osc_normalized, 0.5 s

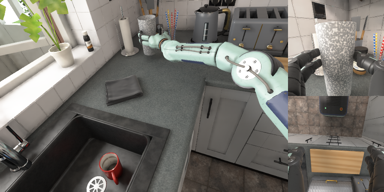R 528 65 1260, 0 0 -100, 0 100 0, 152, tips 0 -92 177, 15 90 178, -15 90 178. L 760 949 1089, 70 72 -2, 72 -70 0, 77, tips 0 53 177, 15 -47 178, -15 -46 178. Camera -76 560 1449, 64 38 -67, 40 -91 -13

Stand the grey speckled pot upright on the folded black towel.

[0.000, -0.001, 0.000, 0.000, 0.000, -0.001, -1.00, 0.000, 0.000, 0.000, 0.000, 0.000, 0.000, 0.000, 0.000, 0.000, -0.367, 0.011, 0.051, -0.002, -0.012, 0.084, 0.19, 0.000, 0.000, 0.000, 0.000, 0.000, 0.000, 0.000, 0.000, 0.000]
